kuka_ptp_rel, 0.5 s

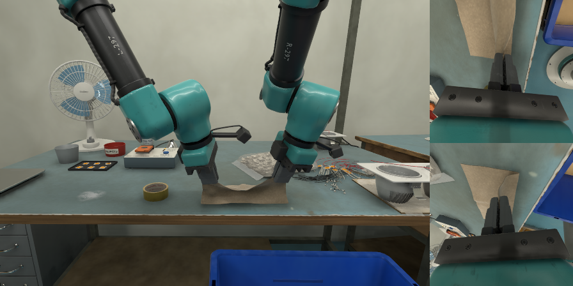R joints -6 55 80 -3 37 50, 746 -150 70, 13 32 -94, -66 -67 -32, 2. L joints -19 51 116 -101 22 43, 637 -10 74, 38 -5 -92, -87 -35 -34, 2. Camera 223 -285 277, 82 52 -23, 53 -85 1

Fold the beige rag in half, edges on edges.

R: PTP_REL {A1 -1.94, A2 5.10, A3 -9.95, A4 -4.80, A5 11.67, A6 6.35}
R: GRIP(0.4)
L: PTP_REL {A1 0.04, A2 0.88, A3 -6.53, A4 33.12, A5 -3.80, A6 -30.63}
L: GRIP(4.4)
